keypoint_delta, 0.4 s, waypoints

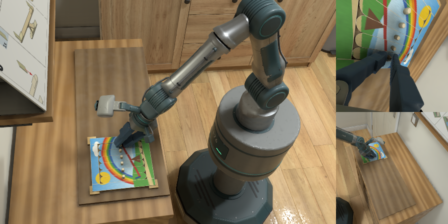R -54 1104 723, -50 86 -12, -83 -52 -20, 14. Camera 1143, 8 78 62, 99 -10 0

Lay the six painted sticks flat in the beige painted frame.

R499422500499499501499499501
